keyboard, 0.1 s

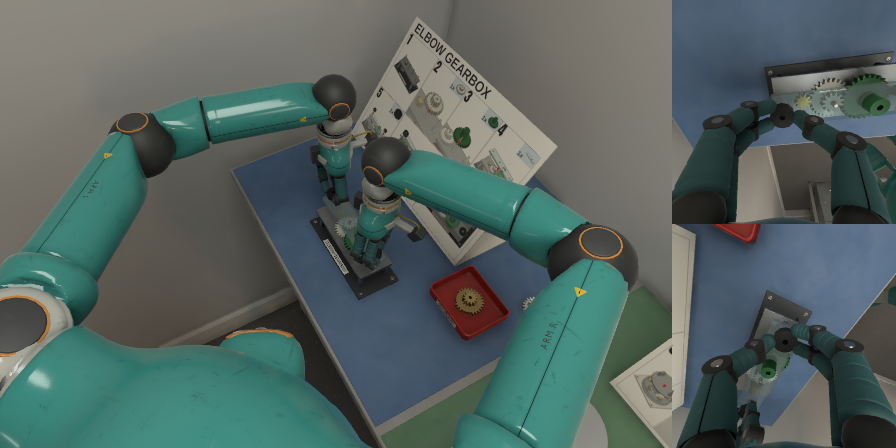R 63 792 510, -2 100 0, -56 -1 -83, 16, tips 0 -17 145, 12 15 146, -12 16 146. L -11 792 645, -1 100 0, 32 0 -95, 18, tips 0 18 144, 12 -16 146, -12 -17 146. Base. Camera 895, -1 81 58, 100 1 0

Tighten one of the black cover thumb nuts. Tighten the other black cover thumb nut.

R> e12 x15 L> a1 e12 x15
